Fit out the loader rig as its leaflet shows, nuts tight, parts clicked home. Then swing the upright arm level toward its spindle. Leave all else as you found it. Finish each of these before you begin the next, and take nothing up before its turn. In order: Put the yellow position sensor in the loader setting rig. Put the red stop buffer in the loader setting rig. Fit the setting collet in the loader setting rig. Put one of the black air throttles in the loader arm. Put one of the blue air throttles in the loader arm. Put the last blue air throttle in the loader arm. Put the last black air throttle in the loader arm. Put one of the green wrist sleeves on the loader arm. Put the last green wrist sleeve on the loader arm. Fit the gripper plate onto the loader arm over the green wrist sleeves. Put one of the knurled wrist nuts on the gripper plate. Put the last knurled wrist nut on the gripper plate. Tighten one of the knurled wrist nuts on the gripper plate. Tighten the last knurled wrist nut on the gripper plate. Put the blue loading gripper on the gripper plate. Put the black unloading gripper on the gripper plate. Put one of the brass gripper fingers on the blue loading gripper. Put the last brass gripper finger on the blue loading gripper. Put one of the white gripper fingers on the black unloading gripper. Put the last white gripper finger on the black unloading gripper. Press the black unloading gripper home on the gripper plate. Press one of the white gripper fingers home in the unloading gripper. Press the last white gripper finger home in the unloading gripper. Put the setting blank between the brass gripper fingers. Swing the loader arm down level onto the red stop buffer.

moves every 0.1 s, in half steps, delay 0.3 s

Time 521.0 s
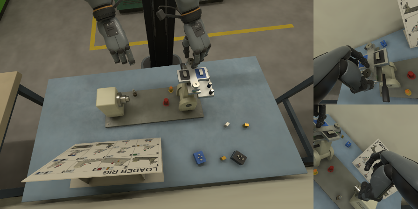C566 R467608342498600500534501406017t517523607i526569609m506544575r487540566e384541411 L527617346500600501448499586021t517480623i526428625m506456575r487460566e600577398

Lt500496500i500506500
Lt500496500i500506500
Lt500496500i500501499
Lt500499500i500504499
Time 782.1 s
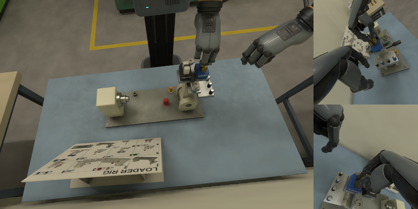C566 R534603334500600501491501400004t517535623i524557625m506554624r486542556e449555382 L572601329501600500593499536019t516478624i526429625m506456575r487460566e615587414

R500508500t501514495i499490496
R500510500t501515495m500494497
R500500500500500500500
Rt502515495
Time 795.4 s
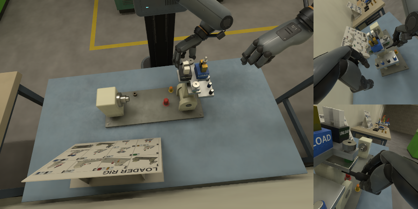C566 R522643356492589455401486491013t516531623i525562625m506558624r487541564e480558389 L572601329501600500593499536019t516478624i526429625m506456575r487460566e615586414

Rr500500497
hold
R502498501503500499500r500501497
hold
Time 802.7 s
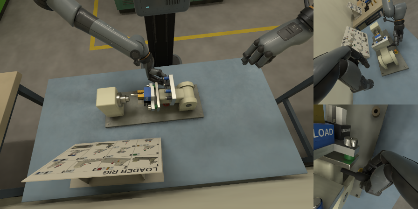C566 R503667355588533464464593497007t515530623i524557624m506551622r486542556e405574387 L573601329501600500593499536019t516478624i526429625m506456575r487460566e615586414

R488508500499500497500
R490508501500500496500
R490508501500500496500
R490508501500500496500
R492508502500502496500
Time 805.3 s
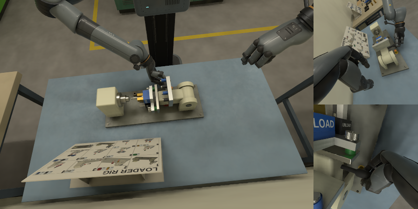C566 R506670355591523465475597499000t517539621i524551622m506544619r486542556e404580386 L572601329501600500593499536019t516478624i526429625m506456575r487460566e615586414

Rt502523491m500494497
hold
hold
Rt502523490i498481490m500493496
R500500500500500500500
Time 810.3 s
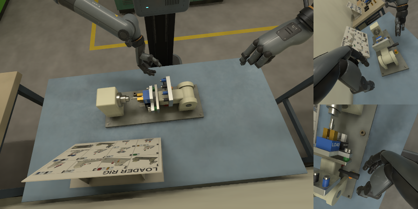C566 R491651365579549463445584495058t517510624i527584624m506584624r487540566e398560401 L572601329501600500593499536034t517488624i527419625m506456575r487460566e615587414

R499444506497502533500m500509500 Li501491498
R499446506497502533500
R499446506497500533500
R497446505498500531500
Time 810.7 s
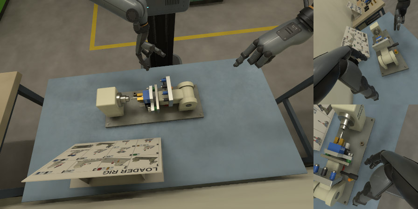C566 R490639367564566462426567494096t516490622i529605624m506605625r487540566e405550401 L572601329501600500593499536066t516510623i529398625m506456575r487460566e615586414

R499448506496500530500
R499456506497500529500
R500468504498502520500e533474507
R501480503499502513500
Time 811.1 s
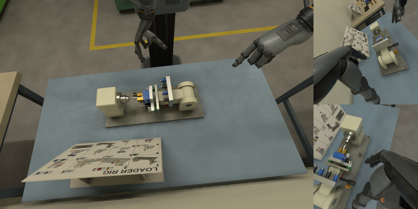C566 R489629368549578460414550493096t516487622i529606624m506607625r487540566e411545402 L572601329501600500593499536070t516513622i529396624m506456575r487460566e615586414

R500490500
hold
hold
hold
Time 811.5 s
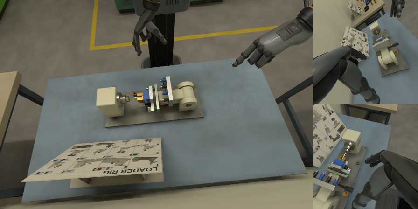C566 R488622369535584459407536493096t516487622i529606624m506607625r487540566e418539403 L572601329501600500593499536071t516513622i529396624m506456575r487460566e615586414

hold
hold
hold
hold
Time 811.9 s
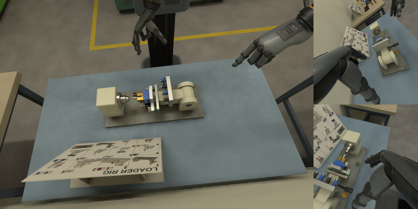C566 R488622369535584459407535493096t516487622i529606624m506607625r487540566e419539403 L572601329501600500593499536071t516513622i529396624m506456575r487460566e615586414

hold
hold
hold
hold
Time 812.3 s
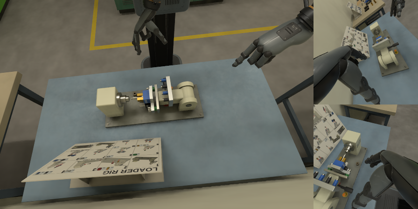C566 R488622369535584459407535493096t516487622i529606624m506607625r487540566e419539403 L572601329501600500593499536071t516513622i529396624m506456575r487460566e615586414

hold
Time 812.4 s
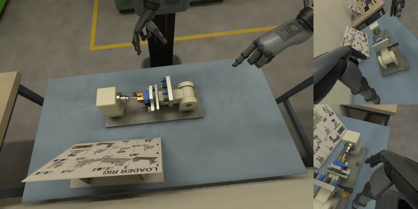C566 R488622369535584459407535493096t516487622i529606624m506607625r487540566e419539403 L572601329501600500593499536071t516513622i529396624m506456575r487460566e615586414

hold
hold
hold
hold
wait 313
done
